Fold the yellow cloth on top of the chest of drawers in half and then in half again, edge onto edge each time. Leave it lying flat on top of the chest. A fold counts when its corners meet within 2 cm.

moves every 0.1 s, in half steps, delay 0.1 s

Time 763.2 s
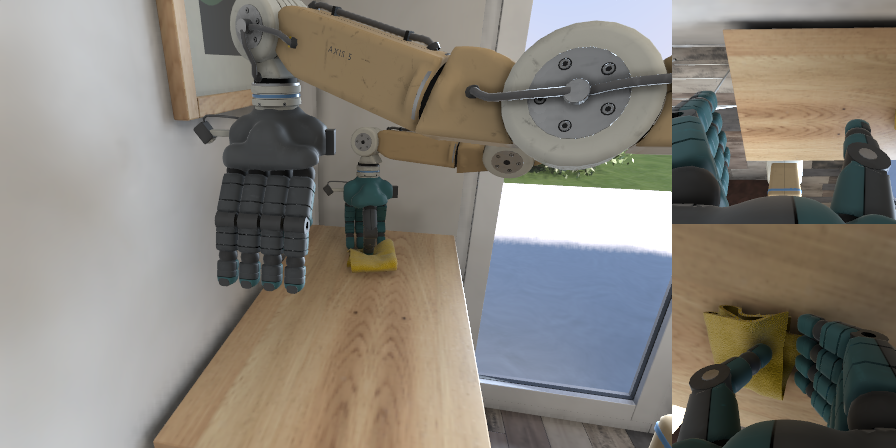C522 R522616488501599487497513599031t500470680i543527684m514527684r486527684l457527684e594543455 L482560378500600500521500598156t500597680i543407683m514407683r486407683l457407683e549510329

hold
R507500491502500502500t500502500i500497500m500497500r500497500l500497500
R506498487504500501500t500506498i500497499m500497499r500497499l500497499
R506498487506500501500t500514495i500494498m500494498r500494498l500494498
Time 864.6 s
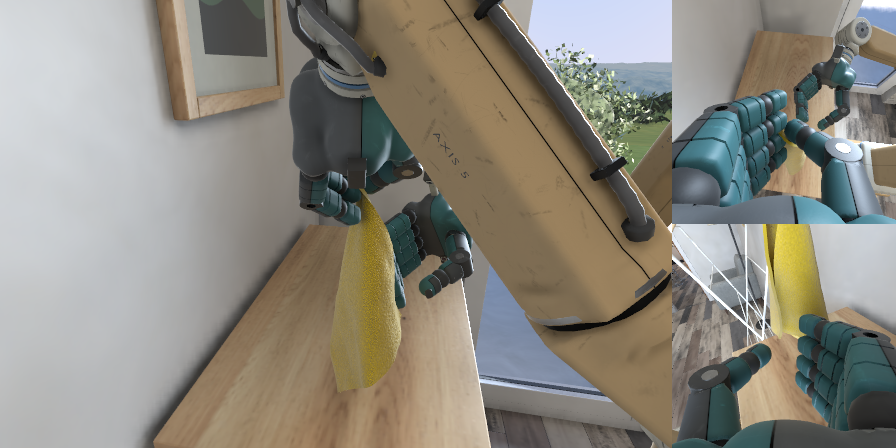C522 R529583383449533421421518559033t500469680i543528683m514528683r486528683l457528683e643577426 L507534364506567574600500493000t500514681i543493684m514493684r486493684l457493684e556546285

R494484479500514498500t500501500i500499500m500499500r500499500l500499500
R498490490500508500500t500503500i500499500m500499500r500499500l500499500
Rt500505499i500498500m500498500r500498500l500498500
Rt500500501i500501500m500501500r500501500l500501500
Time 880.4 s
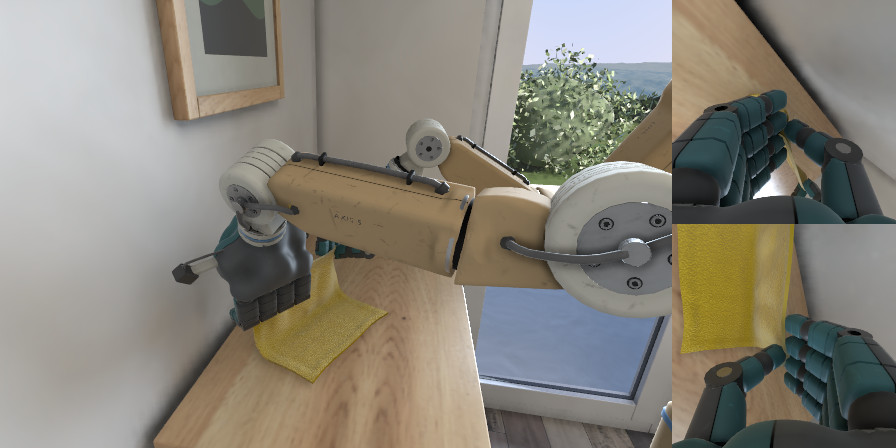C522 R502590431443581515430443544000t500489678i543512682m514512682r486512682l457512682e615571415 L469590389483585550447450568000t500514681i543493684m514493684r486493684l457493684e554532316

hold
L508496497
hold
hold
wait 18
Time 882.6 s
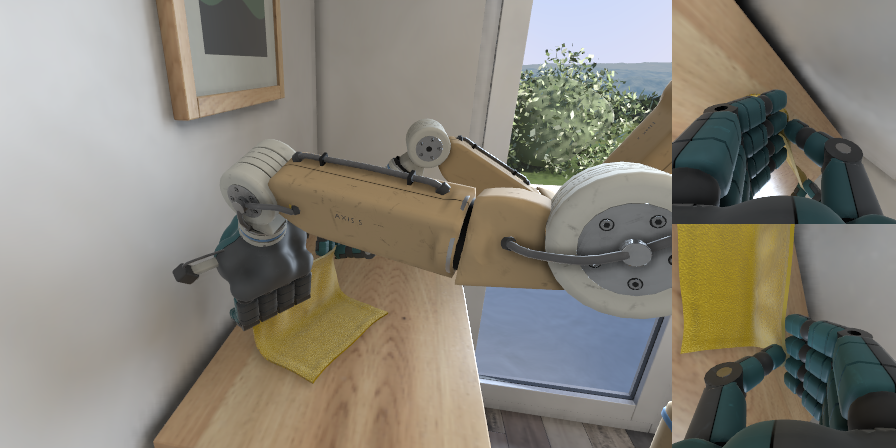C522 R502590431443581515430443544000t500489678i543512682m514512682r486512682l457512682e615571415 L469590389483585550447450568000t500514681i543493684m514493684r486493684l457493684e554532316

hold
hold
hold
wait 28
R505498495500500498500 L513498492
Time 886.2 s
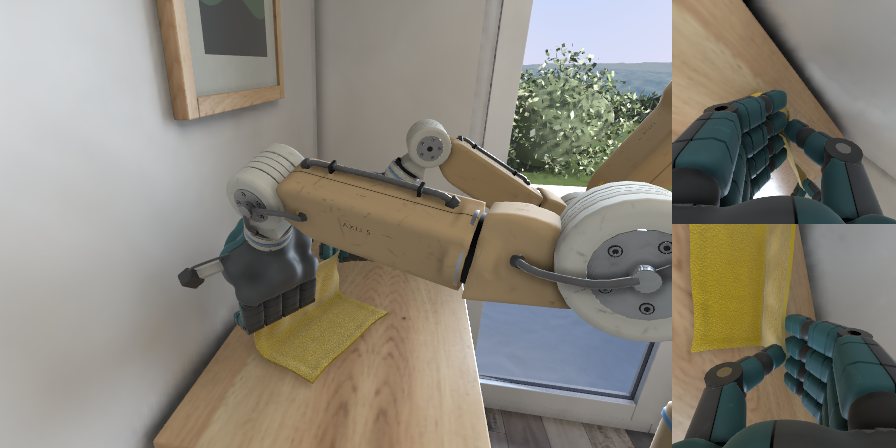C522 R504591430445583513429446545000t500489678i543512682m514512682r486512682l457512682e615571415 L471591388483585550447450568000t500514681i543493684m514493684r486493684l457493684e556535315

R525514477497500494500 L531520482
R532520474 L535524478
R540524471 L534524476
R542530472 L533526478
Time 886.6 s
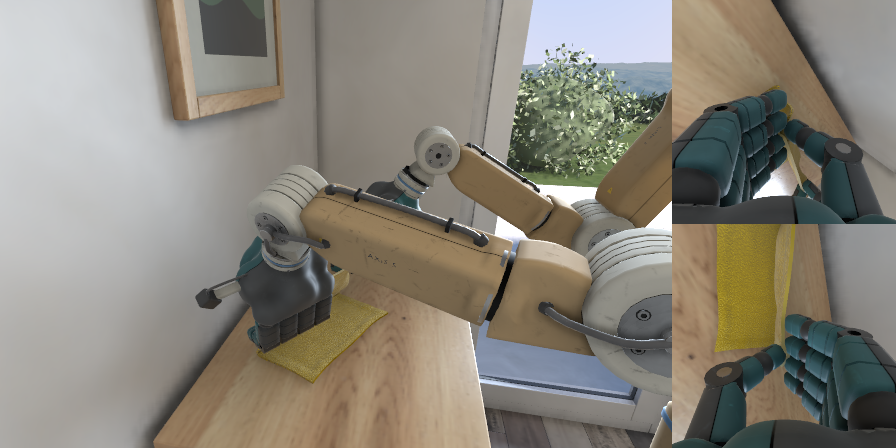C522 R510596425449585511427450546000t500488678i543512682m514512682r486512682l457512682e618573411 L477597384483585550447450568000t500514681i543493684m514493684r486493684l457493684e562545312

R540532473 L531528480
R534534476 L528530483
R530536476 L528534483
R525536481 L528538483500500498500
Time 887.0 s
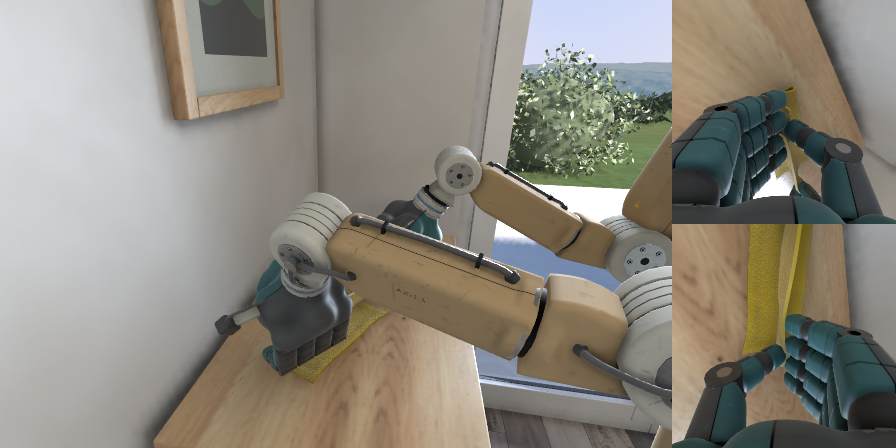C522 R518604420449585511427450546000t500488678i543512682m514512682r486512682l457512682e627577402 L483603380483585550447449568000t500514681i543493684m514493684r486493684l457493684e568553310

R522536484 L524536484
R518530487 L516528487
R512524490 L513520492
R509516494 L507512495
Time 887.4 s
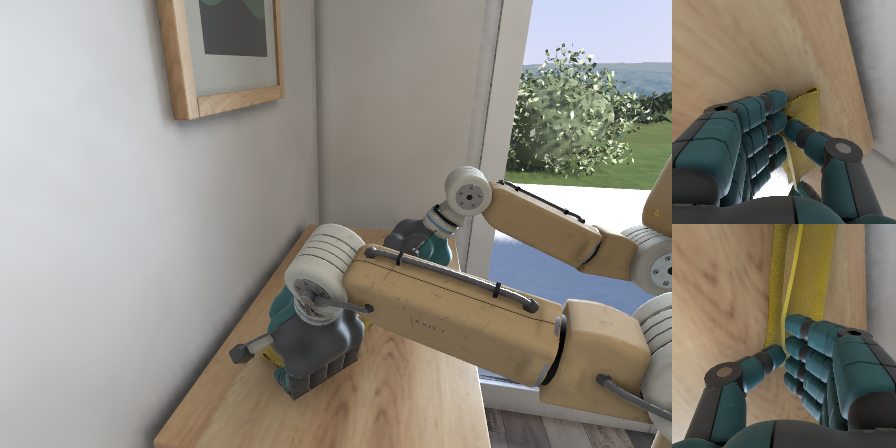C522 R522612417449585511426450546000t500488678i543512682m514512682r486512682l457512682e634579395 L487611377484585550446450568000t500514681i543493684m514493684r486493684l457493684e573557308

R506510497 L504504497
L504498497
hold
hold
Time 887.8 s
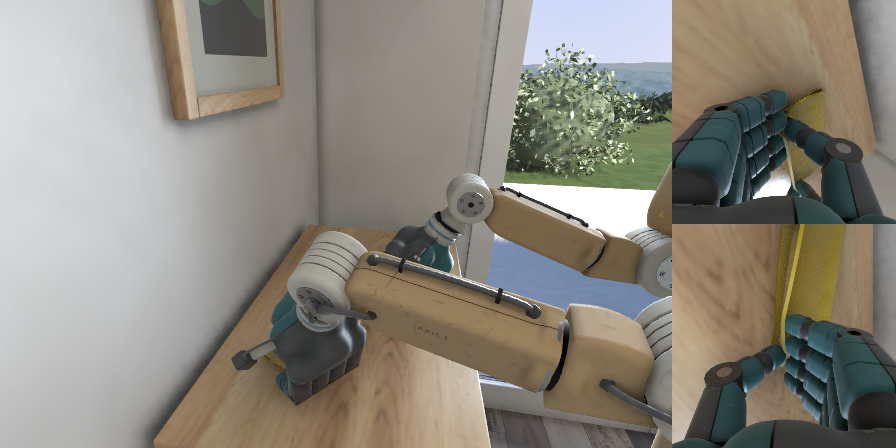C522 R523614417449585511426450546000t500488678i543512682m514512682r486512682l457512682e635579394 L487613377484585550446450568000t500514681i543493684m514493684r486493684l457493684e574558308

hold
hold
hold
hold
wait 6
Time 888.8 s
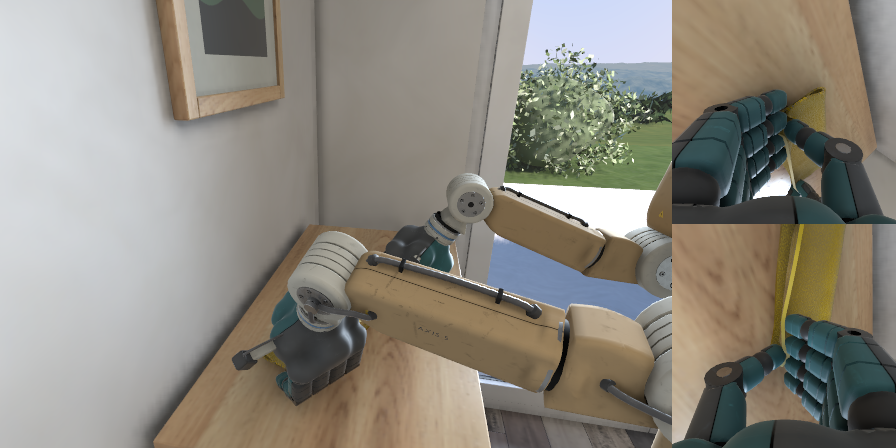C522 R523614417449585511426450546000t500488678i543512682m514512682r486512682l457512682e635579394 L487613377484585550446450568000t500514681i543493684m514493684r486493684l457493684e574558308

hold
L505498495
R504498497i500498500m500498500r500498500l500498500 L508500490500502502500
R504498497498498498500t500501500i500499500m500499500r500499500l500499500 L510500488t500493497i500502499m500502499r500502499l500502499
R504496497493498495500t500496502i500503501m500503501r500503501l500503501 L512500490t500497498i500499499m500499499r500499499l500499499
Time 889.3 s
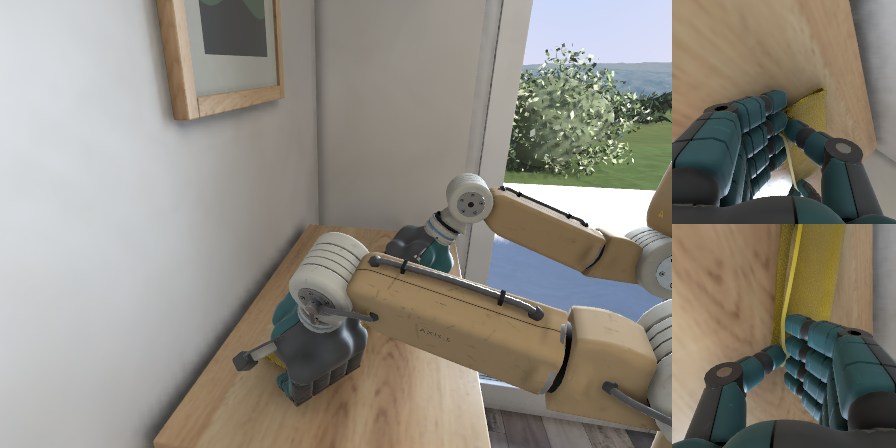C522 R523614417449585511426450546000t500488678i543512682m514512682r486512682l457512682e635579394 L488613377483585550446450568000t500514681i543493684m514493684r486493684l457493684e575559307

R504494497491498493500t500490502i500507501m500507501r500507501l500507501 L513498492t500505500i500493500m500491500r500491500l500491500
R505492495488498492500t500492502i500504501m500504501r500504501l500504501 L513496492t500500499i500496500m500496500r500496500l500496500
R509488494486496492500t500489501i500507500m500508500r500508500l500507500 L516492489500500498500t500506500i500491500m500491500r500491500l500492500
R515484493486496492500t500496501i500502500m500502500r500502500l500502500 L518490487t500502500i500494500m500496500r500495500l500496500
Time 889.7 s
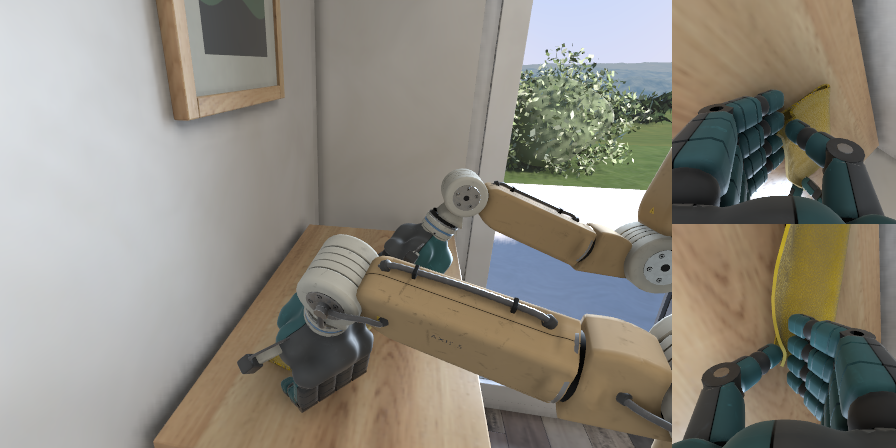C522 R524614416453588505424457548008t500483680i543516684m514516684r486516684l457516684e633579399 L490612375483585550447449568001t500516680i543489683m514489683r486489683l457489683e577561307

R521480490488496490500t500492500i500507500m500507500r500507500l500507500 L522486484t500507500i500488500m500492500r500492500l500492500
R520474488488498490500t500497500i500502500m500502500r500502500l500502500 L526482483t500503500i500495500m500498500r500498500l500498500
R513468494492500491500t500492500i500507500m500507500r500507500l500507500 L520478486t500508500i500493500m500494500r500494500l500494500
R506460499497506492500t500498500i500502500m500502500r500502500l500502500 L514476489504500497500t500504500i500498500m500498500r500498500l500498500
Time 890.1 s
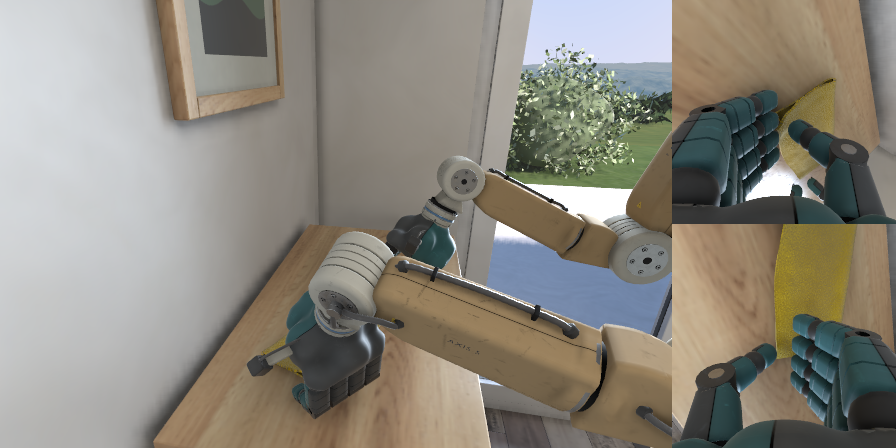C522 R527610415459591495420466550020t500476680i543522684m514522684r486522684l457522684e631578406 L494610372483585550447450568013t500520680i543481684m514481684r486481684l457481684e581564305

R492436503495518493500t500493500i500507500m500507500r500507500l500507500 L520462488510498496500t500508500i500493500m500493500r500493500l500493500
R479412506490530492500t500498500i500502500m500502500r500502500l500502500 L531448480515494495500t500503500i500498500m500498500r500498500l500498500
R463410506484546493500t500493500i500507500m500507500r500507500l500507500 L547440476532486495500t500507500i500493500m500493500r500493500l500493500
R454430504479558494500t500497500i500501500m500501500r500501500l500501500 L556442474545480492500t500503500i500498500m500498500r500498500l500498500
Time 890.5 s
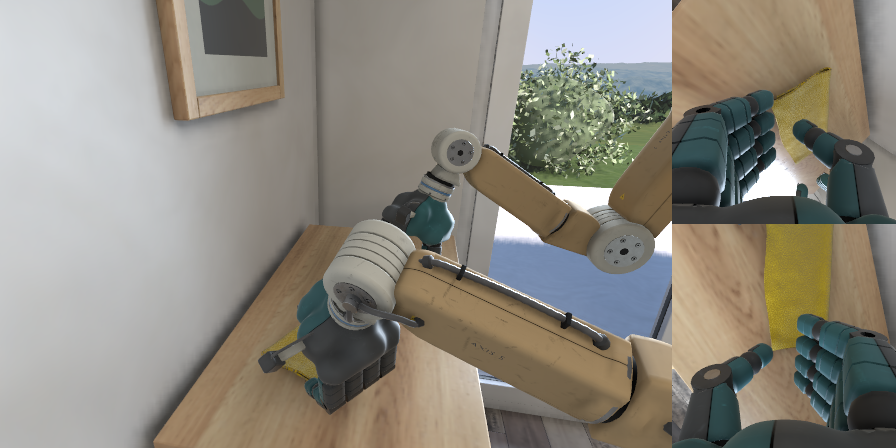C522 R526598416463593496426473562030t500471680i543527684m514527684r486527684l457527684e622575411 L498602369483582554444447564024t500526680i543476684m514476684r486476684l457476684e584567302

R456458504476562490500t500493500i500506500m500506500r500506500l500506500 L560456473553478489500t500508500i500493500m500493500r500493500l500493500
R464482502478562488500t500498500i500501500m500501500r500501500l500501500 L561468479558476486500t500503500i500498500m500498500r500498500l500498500
R474504502479560485500t500493500i500506500m500506500r500506500l500506500 L566492484560478482500t500507500i500494500m500494500r500494500l500494500
R482516501479558483500t500498500i500501500m500501500r500501500l500501500 L569510490557478478500t500503500i500498500m500498500r500498500l500498500
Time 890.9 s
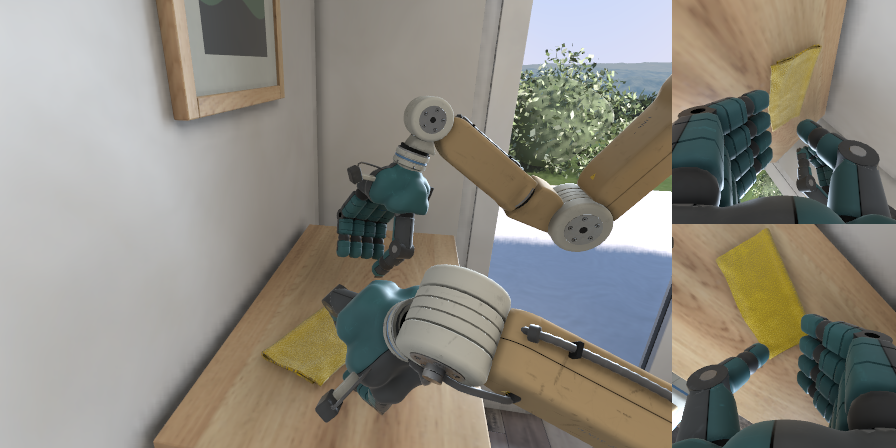C522 R516588417469595496460491591040t500466681i543532684m514532684r486532684l457532684e608567417 L510592364478559577432434531035t500532680i543471684m514471684r486471684l457471684e602577290

R490518502485544486500t500493500i500506500m500506500r500506500l500506500 L563516489555474480500t500506500i500494500m500494500r500494500l500494500
R496512503490528492500t500492500i500508500m500508500r500508500l500508500 L551512489552472485500t500502500i500498500m500498500r500498500l500498500
R502504500495514497500 L534508486539474489500t500505500i500496500m500496500r500496500l500496500
L518506489523480494500
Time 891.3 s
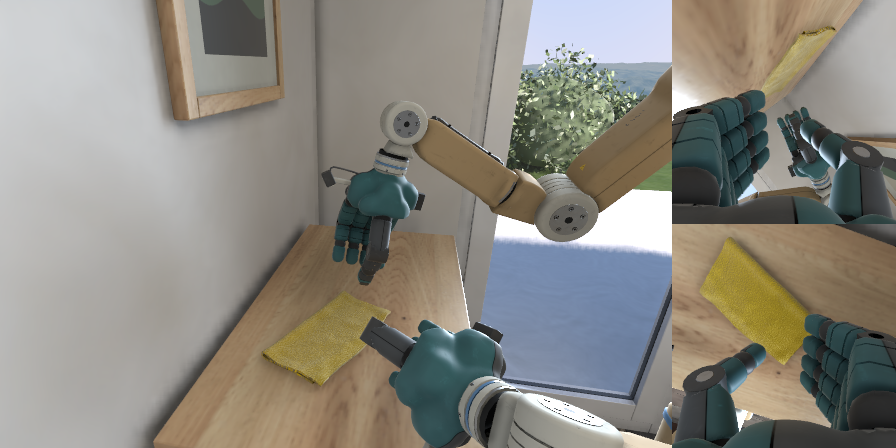C522 R513592417477597494491504599048t500462681i543536684m514536684r486536684l457536684e603563418 L521594362470532590421439495043t500536680i543467684m514467684r486467684l457467684e625581285

L509502492512490498500t500503500
hold
hold
hold
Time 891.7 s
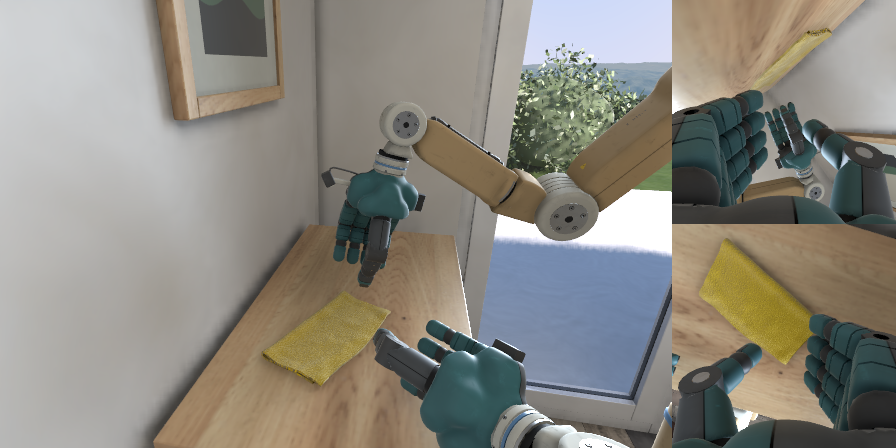C522 R513593417478597494495505600059t500457681i543541684m514541684r486541684l457541684e602563418 L525595360460520590420444477049t500539680i543464684m514464684r486464684l457464684e633581286

hold
hold
L504498501
hold
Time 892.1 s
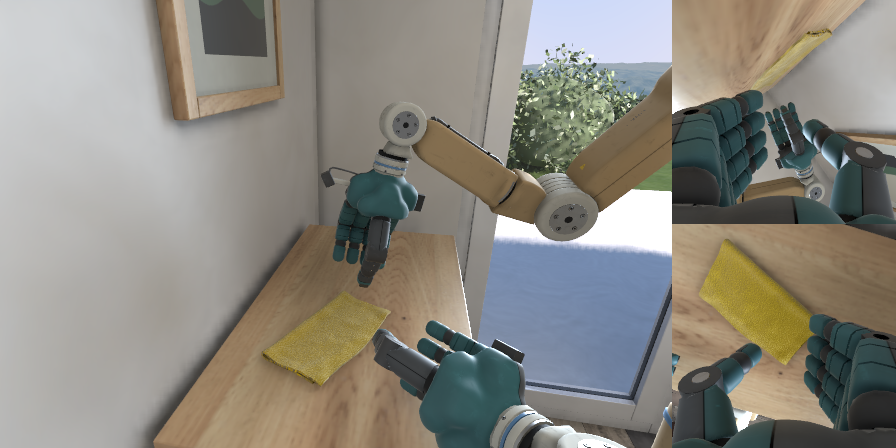C522 R513593417477597494495505600059t500456681i543541684m514541684r486541684l457541684e603563418 L525595360460520590420444477049t500539680i543464684m514464684r486464684l457464684e633581286

hold
hold
R497496494504492499500t500494500i500505500m500505500r500505500l500505500
R492496489506484501500t500489500i500510500m500510500r500510500l500510500
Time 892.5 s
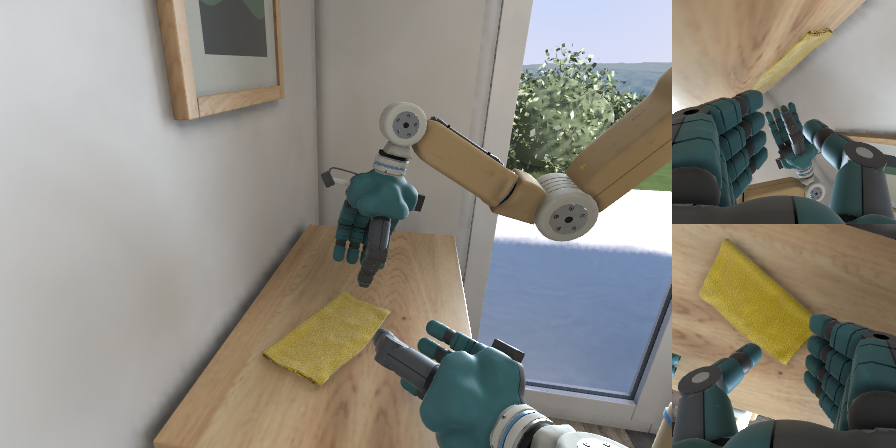C522 R513593417477597494495505600059t500456681i543541684m514541684r486541684l457541684e603563418 L525595361460520590420444477049t500539680i543464684m514464684r486464684l457464684e633581287

R482494479510472500500t500484500i500515500m500515500r500515500l500515500
R475496474514462500500t500482500i500516500m500516500r500516500l500516500
R472494468516456497500
R474498466516454497500
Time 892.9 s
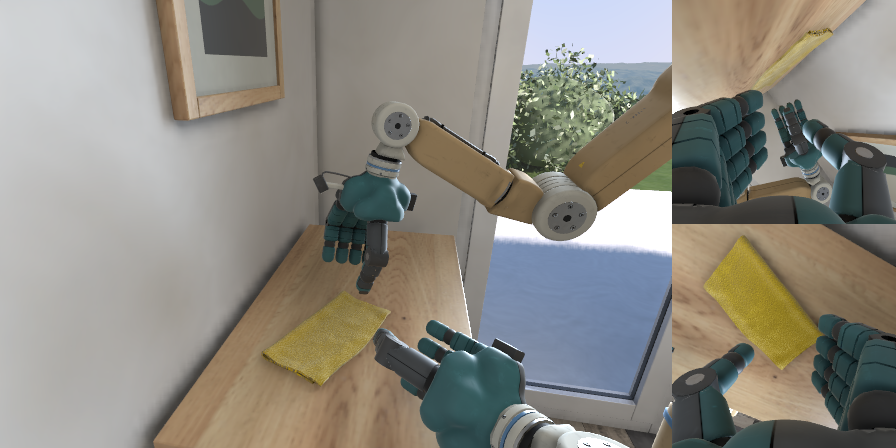C522 R509593414479598496474498597086t500444681i543556684m514556684r486556684l457556684e598561414 L525595361460520590420444477049t500539680i543464684m514464684r486464684l457464684e633581287

R473500464516454497500
R475506464517454495500
R477512461517456493500
R479524459515458491500
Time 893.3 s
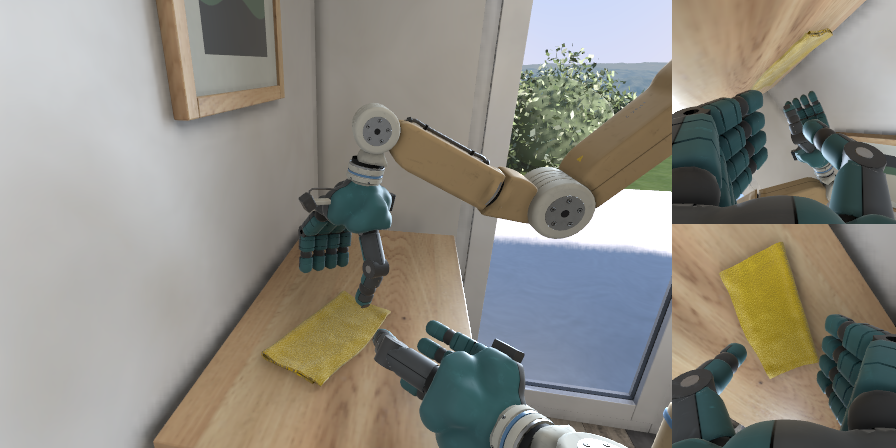C522 R503594407483599501442489581099t500436681i543561684m514561684r486561684l457561684e592557406 L525595361460520590420444477049t500539680i543464684m514464684r486464684l457464684e633581287

R487546460510464490500
R498562464508474488500
R500562476505486493500
R497550484
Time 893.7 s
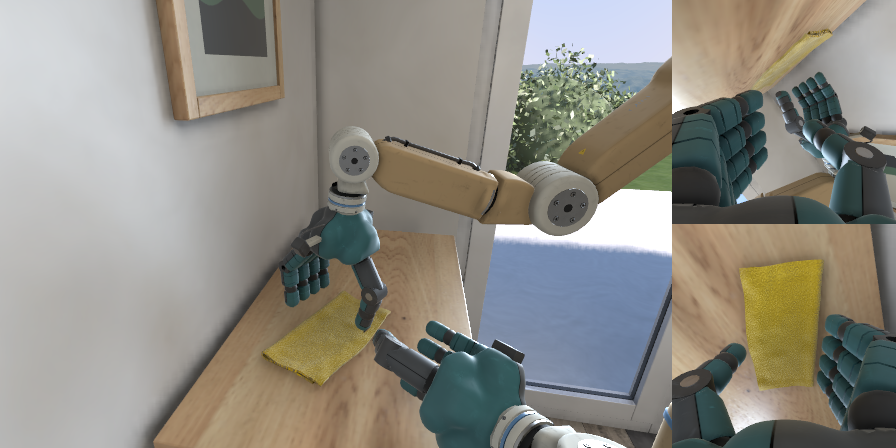C522 R499604398491599506421489561100t500435681i543561684m514561684r486561684l457561684e587552398 L525595360460520590420444477049t500539680i543464684m514464684r486464684l457464684e633581287

R499532494
R500516498
R502504500
hold
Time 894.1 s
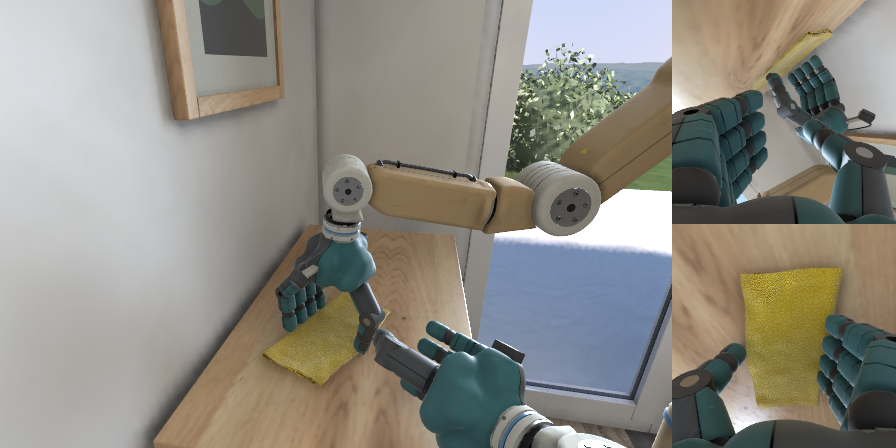C522 R498612396492599507420489559100t500435681i543561684m514561684r486561684l457561684e587552397 L525595360460520590420444477049t500539680i543464684m514464684r486464684l457464684e633581287

hold
hold
hold
R505496503
hold
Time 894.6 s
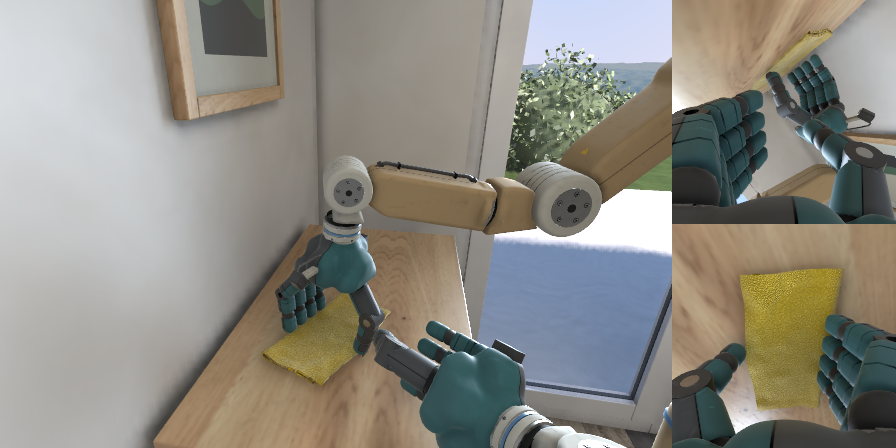C522 R498612396491599507420489559100t500435681i543561684m514561684r486561684l457561684e587552397 L525595360460520590420444477049t500539680i543464684m514464684r486464684l457464684e633581287

hold
R502496500
hold
hold
R504502499
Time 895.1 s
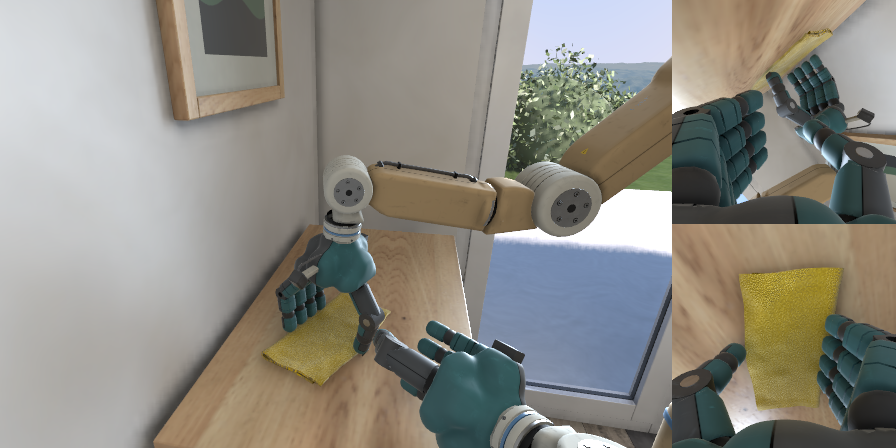C522 R498612396491599507420489559100t500435681i543561684m514561684r486561684l457561684e587552397 L525595360460520590420444477049t500539680i543464684m514464684r486464684l457464684e633581287

R506506499
R508510499
R506512499
R506512499
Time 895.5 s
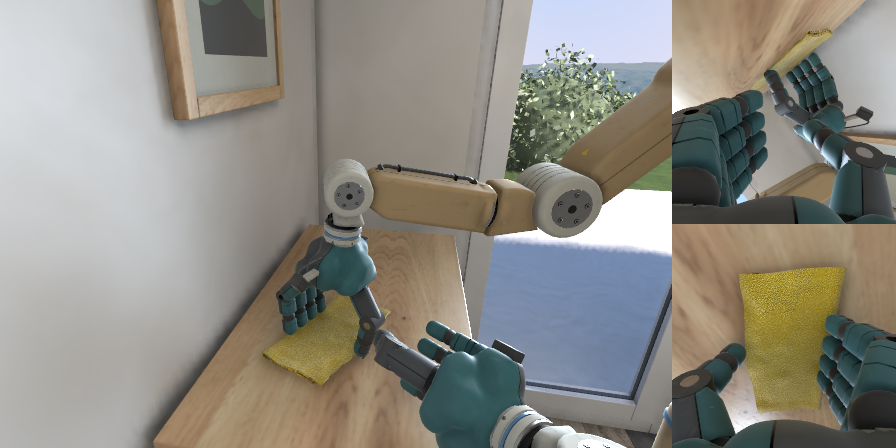C522 R499614396491599507420489559100t500435681i543561684m514561684r486561684l457561684e587552397 L525595360460520590420444477049t500539680i543464684m514464684r486464684l457464684e633581287

R504508499
R504510501
R504510501
Rt500499500
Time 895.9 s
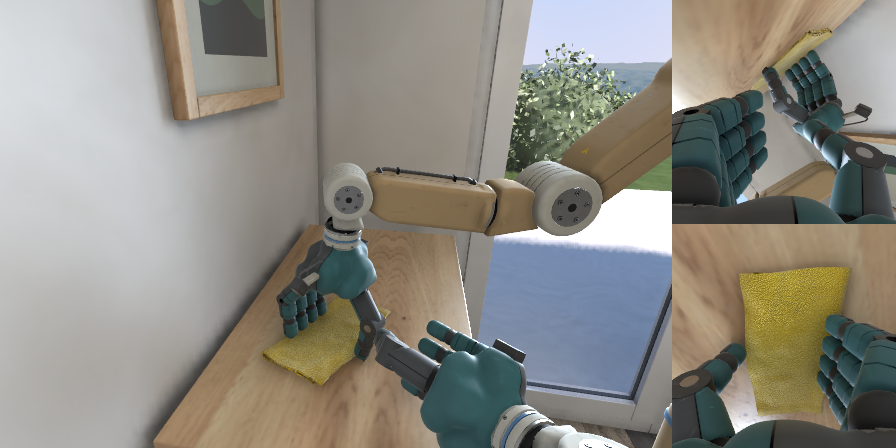C522 R499615396492600506420490559100t500436681i543561684m514561684r486561684l457561684e587552397 L525595360460520590420444477049t500539680i543464684m514464684r486464684l457464684e633581287

hold
R504508501503502504500
Rt500499500 L502496502
hold
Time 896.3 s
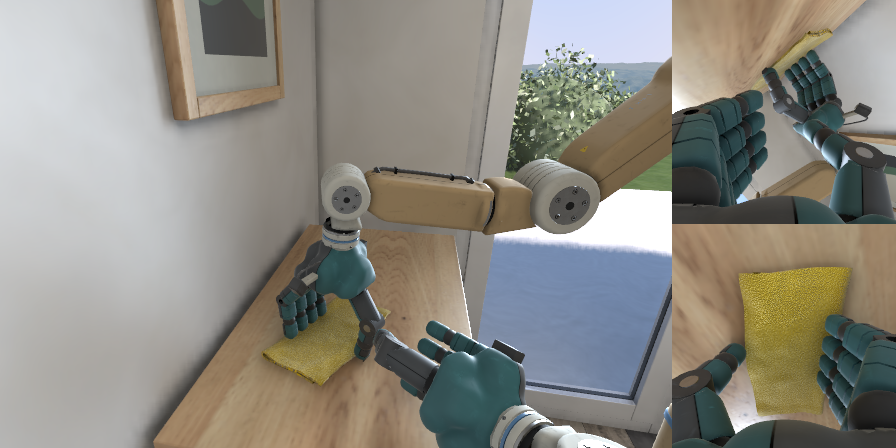C522 R499615396493600506420491559100t500435680i543561684m514561684r486561684l457561684e586551397 L525595361460520590420444477049t500539680i543464684m514464684r486464684l457464684e633581287

Rt500499500
R504504499500500500500
R504500499497500496500
R502498502
R499496506500502502500
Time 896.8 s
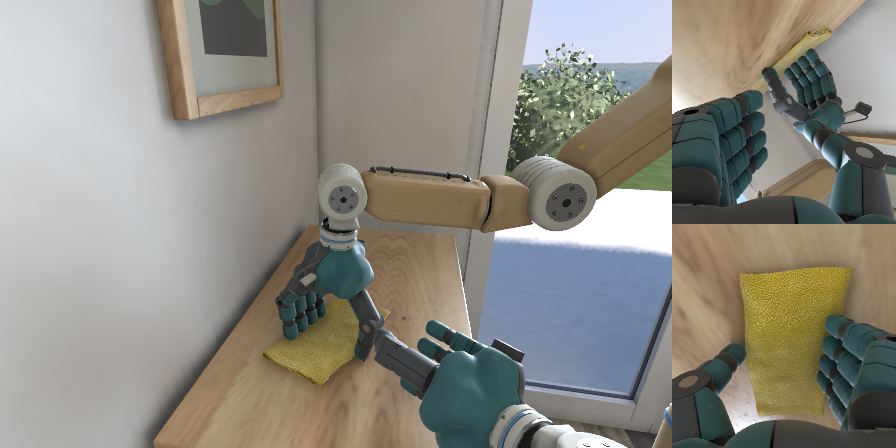C522 R499616396495600504420494559100t500435680i543561684m514561684r486561684l457561684e585550398 L524595361460520590420444477049t500539680i543464684m514464684r486464684l457464684e633581287

R497496507
R495496507
hold
R502496502t500501500
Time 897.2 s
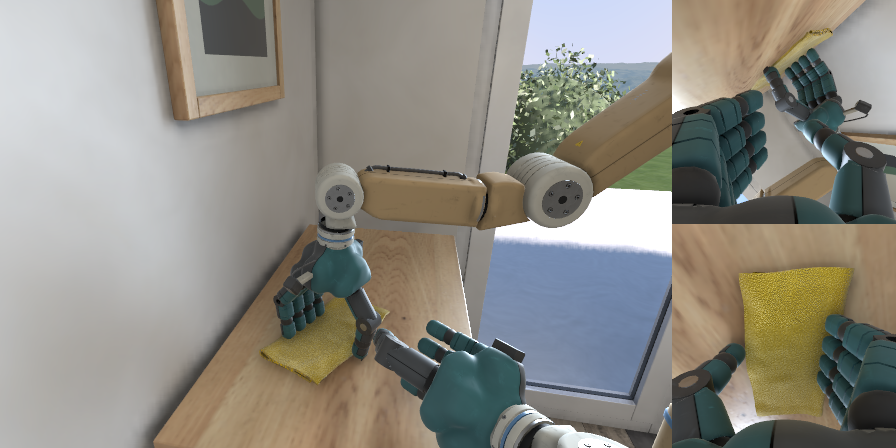C522 R498616397495600504420493560101t500434680i543561684m514561684r486561684l457561684e584549399 L525595361460520590420444477049t500539680i543464684m514464684r486464684l457464684e633581287

hold
R504496501
Rt500503500i500498499m500498499r500498499l500498499
R502496502498500498500i500500499m500500499r500500499l500500499
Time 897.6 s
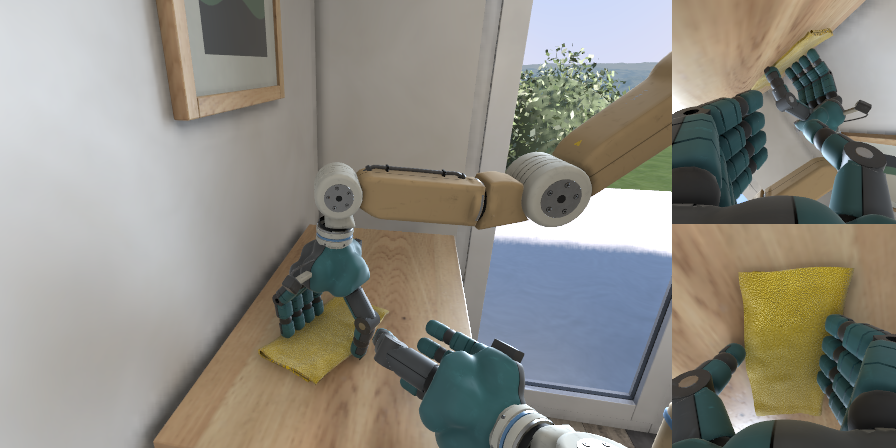C522 R497616397495600504420493560101t500435680i543561684m514561684r486561684l457561684e584549399 L525595361460520590420444477049t500539680i543464684m514464684r486464684l457464684e633581287

R500496502t500507500i500498500m500498500r500498500l500498500
R499494504t500511500i500496500m500496500r500496500l500496500
R499494504t500511500i500495500m500495500r500495500l500495500
R499496504t500510500i500495500m500495500r500495500l500495500
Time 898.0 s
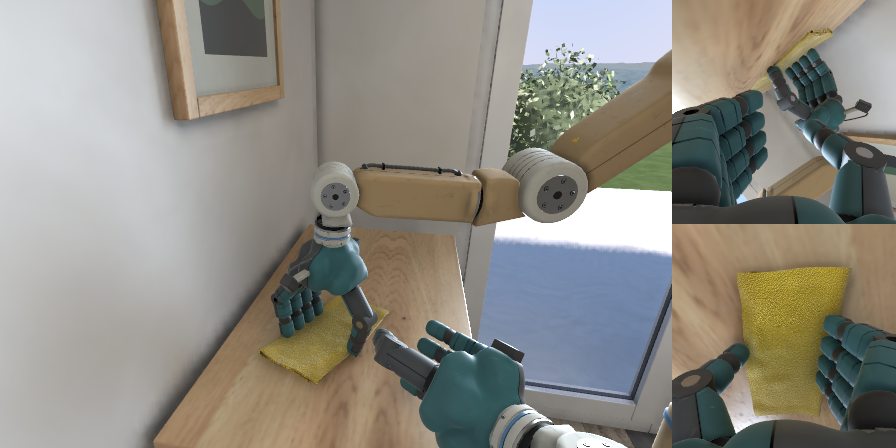C522 R496616398496600503420494560090t500442680i543558683m514558683r486558683l457558683e583547400 L525595361460520590420444477049t500539680i543464684m514464684r486464684l457464684e633581287

R499498504t500509500i500494500m500494500r500494500l500494500
R499496504500500502500t500508499i500493500m500493500r500493500l500493500
R501496504t500508499i500493500m500493500r500493500l500493500
R501496504t500507499i500493500m500493500r500493500l500493500
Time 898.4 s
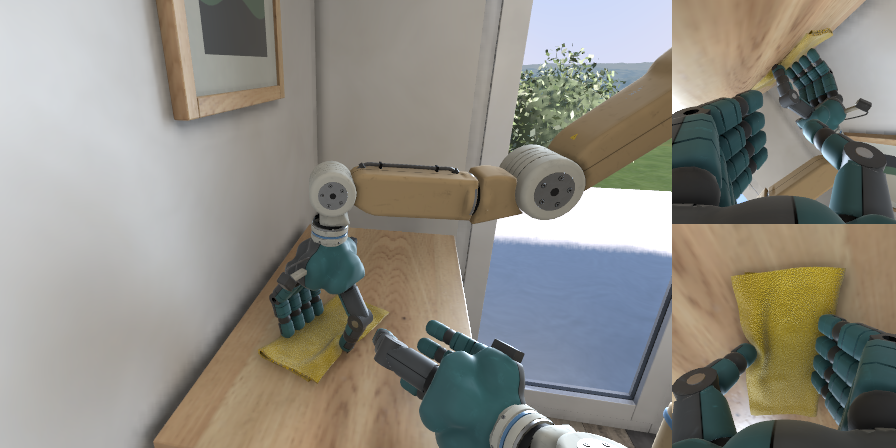C522 R495616399495600504420494560074t500451680i543551683m514551683r486551683l457551683e582546400 L525595361460520590420444477049t500539680i543464684m514464684r486464684l457464684e633581287

R501496504502500502500t500506500i500494500m500494500r500494500l500494500
R500496502t500504500i500495500m500495500r500495500l500495500
R500498502t500502500
Ri500497500m500497500r500497500l500497500
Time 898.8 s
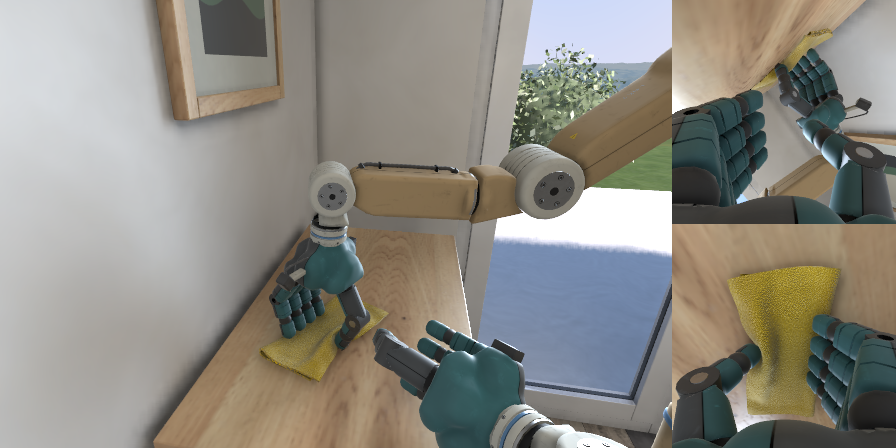C522 R494616399494600505420493560062t500457680i543545683m514545683r486545683l457545683e581546400 L525595361460520590420444477049t500539680i543464684m514464684r486464684l457464684e633581287

hold
Rt500500501
hold
Ri500499500m500499500r500499500l500499500
R506492499t500499500
R506488497
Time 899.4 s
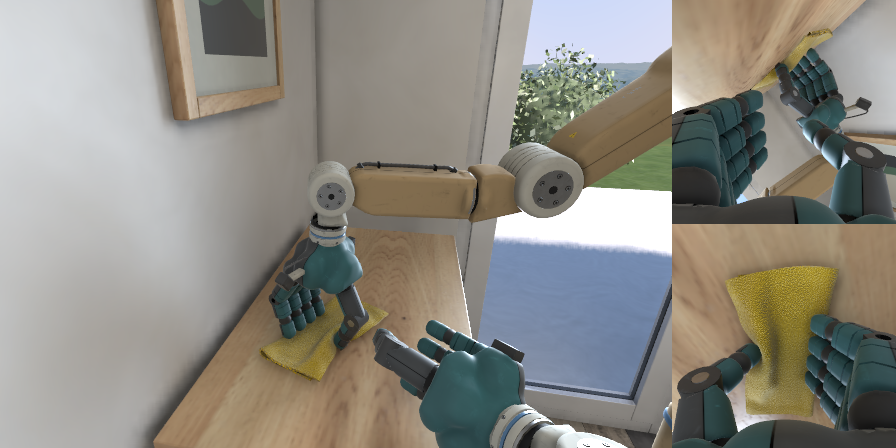C522 R494616400494600505420493560061t500456680i543543684m514543684r486543684l457543684e581545401 L525595361460520590420444477049t500539680i543464684m514464684r486464684l457464684e633581287

R508484497t500498500
R510482498t500503500i500497500m500497500r500497500l500497500
R510478496t500509500i500492500m500492500r500492500l500492500
R511478496t500512500i500488500m500488500r500488500l500488500
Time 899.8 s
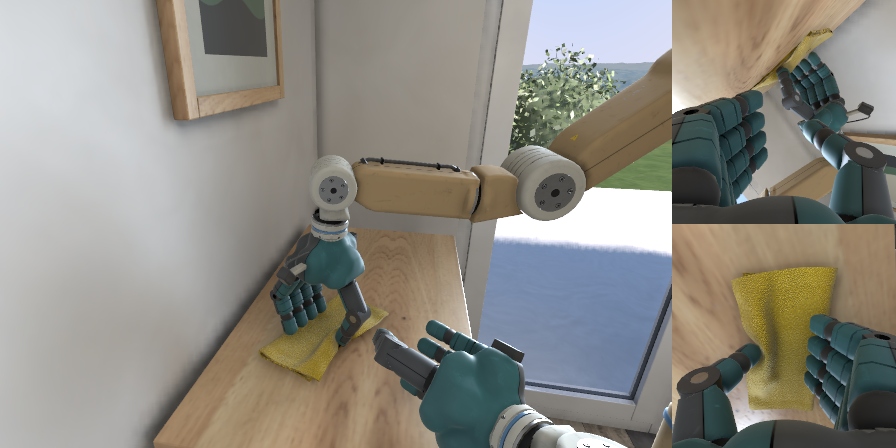C522 R495613399494600505420492560059t500456680i543541684m514541684r486541684l457541684e582546400 L525595361460520590420444477049t500539680i543464684m514464684r486464684l457464684e633581287

R515476495500500498500t500507500i500493500m500493500r500493500l500493500
R517476493t500509498i500497499m500497499r500497499l500497499
R513476492500498502500t500502500i500498500m500498500r500498500l500498500
R513482492501498506500t500502500i500499500m500499500r500499500l500499500
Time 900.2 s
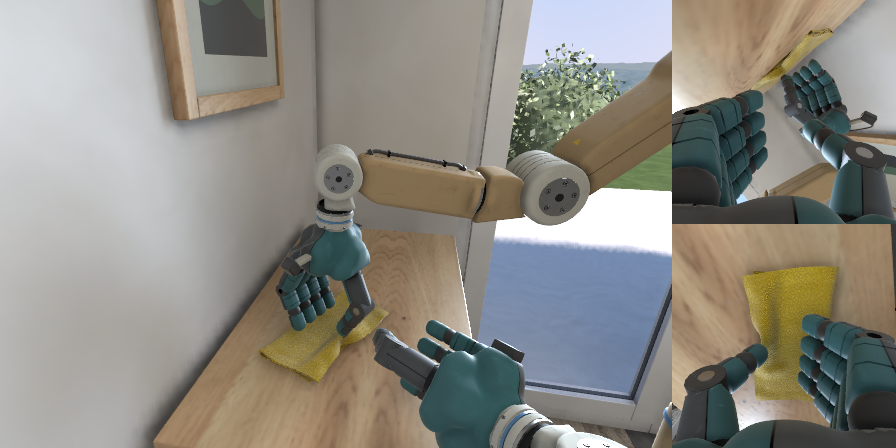C522 R497608398494600505420493560040t500466680i543532683m514532683r486532683l457532683e583548400 L525595361460520590420444477049t500539680i543464684m514464684r486464684l457464684e633581287

R517496495503500506500t500509498i500496499m500496499r500496499l500496499
R522510500505500503500t500501500i500498500m500498500r500498500l500498500
R521514502t500503500
R514508502502500500500t500510497i500495499m500495499r500495499l500495499
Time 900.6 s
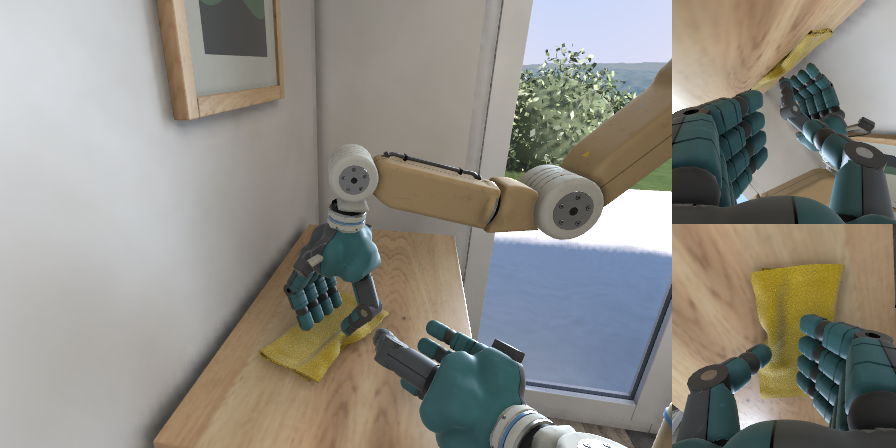C522 R501609397491599507420489559034t500470679i543530683m514530683r486530683l457530683e588553397 L525595361460520590420444477049t500539680i543464684m514464684r486464684l457464684e633581287

Rt500500501i500501500m500501500r500501500l500501500
Rt500506499i500498500m500498500r500498500l500498500
Rt500495502i500501501m500501501r500501501l500501501
hold
R504498501t500497501i500499500m500499500r500499500l500499500
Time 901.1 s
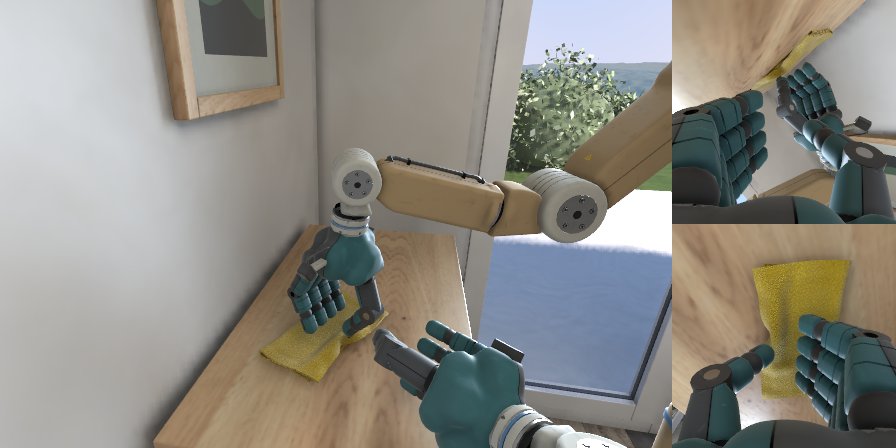C522 R501610397491599507420489559029t500473679i543528683m514528683r486528683l457528683e589555397 L524595361460520590420444477049t500539680i543464684m514464684r486464684l457464684e633581287

R501502504498502500500t500501500i500499500m500499500r500499500l500499500
R497506505496502499500t500505499
R498512502t500499500i500501500m500501500r500501500l500501500
R502514500497500496500t500502500i500499500m500499500r500499500l500499500
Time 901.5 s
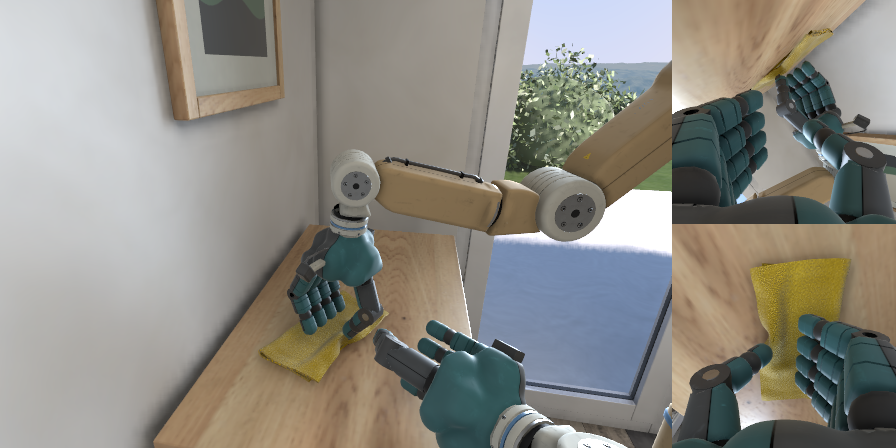C522 R501611398492599506421490560030t500472680i543528683m514528683r486528683l457528683e589554398 L525595361460520590420444477049t500539680i543464684m514464684r486464684l457464684e633581287

R506514499497500496500t500500501i500498500m500498500r500498500l500498500
R504510501498500498500t500501500i500499500m500499500r500499500l500499500
R504508501t500504499i500498500m500498500r500498500l500498500
R504504501t500500501i500501500m500501500r500501500l500501500
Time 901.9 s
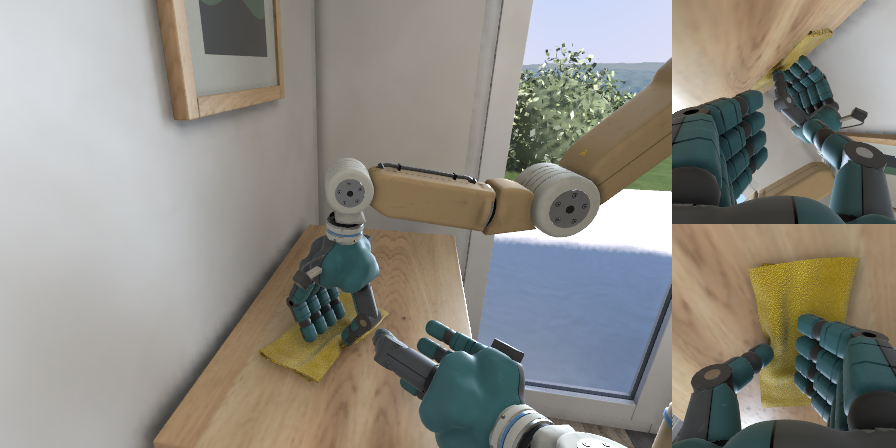C522 R501614398494600504421493560028t500472680i543527683m514527683r486527683l457527683e588553399 L524595361460520590420444477049t500539680i543464684m514464684r486464684l457464684e633581287

Rt500503499i500499500m500499500r500499500l500499500
Rt500506498i500497499m500497499r500497499l500497499
R502498500t500508497i500496499m500496499r500496499l500496499
Rt500507498
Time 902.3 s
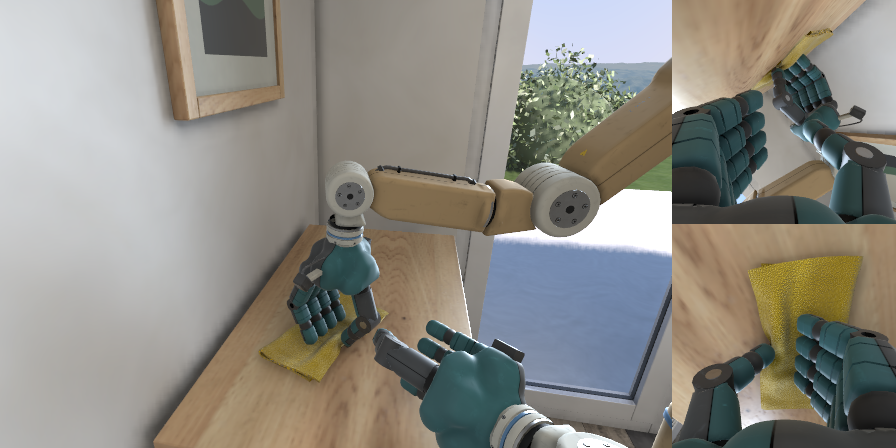C522 R501615398494600504421493560025t500475679i543526683m514526683r486526683l457526683e588553399 L525595361460520590420444477049t500539680i543464684m514464684r486464684l457464684e633581287

hold
Ri500498500m500498500r500498500l500498500
Rt500503500
Ri500498500m500498500r500498500l500498500
Ri500498500m500498500r500498500l500498500
